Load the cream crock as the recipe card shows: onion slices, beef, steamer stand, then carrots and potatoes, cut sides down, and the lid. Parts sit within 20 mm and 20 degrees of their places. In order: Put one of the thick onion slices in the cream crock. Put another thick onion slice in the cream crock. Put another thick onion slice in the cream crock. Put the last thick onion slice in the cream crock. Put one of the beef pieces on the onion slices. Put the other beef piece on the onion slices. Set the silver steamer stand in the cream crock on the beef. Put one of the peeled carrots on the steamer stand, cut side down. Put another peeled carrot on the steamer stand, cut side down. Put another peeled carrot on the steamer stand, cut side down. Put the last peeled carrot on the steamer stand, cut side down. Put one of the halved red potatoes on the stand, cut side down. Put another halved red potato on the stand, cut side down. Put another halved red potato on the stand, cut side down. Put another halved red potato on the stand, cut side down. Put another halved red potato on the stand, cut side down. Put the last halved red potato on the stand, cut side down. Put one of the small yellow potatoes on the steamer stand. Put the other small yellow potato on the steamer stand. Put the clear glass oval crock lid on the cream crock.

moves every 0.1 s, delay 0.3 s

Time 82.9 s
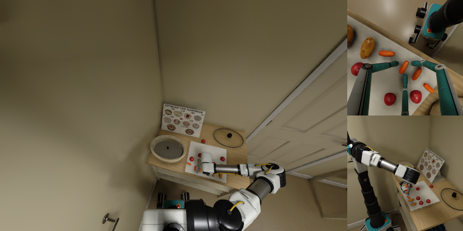C552 R557791324500600502404500529042t500473699i523514699m476514699e628679289

Rt500504500i496497500m504497500
Rt500510500i491495500m509495500
Rt500510500i490494500m510494500
Rt500511500i491495500m509495500
Rt500502500i497498499m503498499
Rt500505498i493495497m507496497
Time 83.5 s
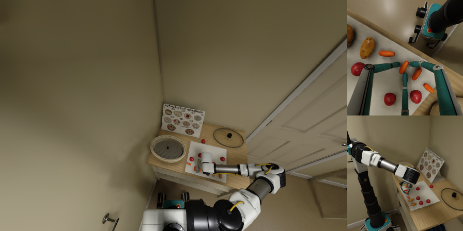C552 R557791324500600502404499529023t500482699i515509699m484509699e628679289

Rt500508496i490493495m509494495
Ri492493496m507495497
Rt500510497i492492497m505494499
Ri494492498m503494499
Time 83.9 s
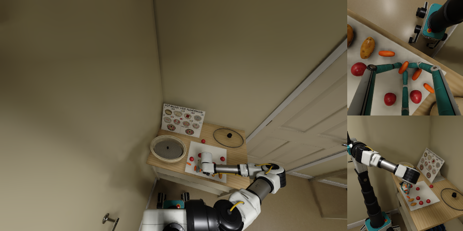C552 R557791324500600502404499529017t500483699i512508698m489507698e628679289

Ri495492498
hold
hold
R499490499
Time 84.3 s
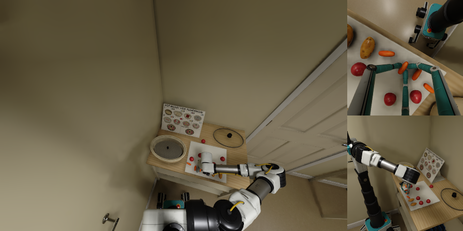C552 R557791324500600502404499529014t500483698i510507698m491507698e628679289

R499479500i496491498m502493499
R499462501e509479493
R498449502
R491439505500500498500
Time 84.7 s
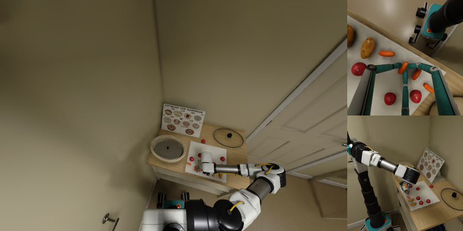C552 R557789324500600502404499529014t500483699i510507698m491506698e628678288

R482436509499500497500
R468439517499500496500
R457446524498500495500i497491498m501494499
R447459530498500495500e459486560
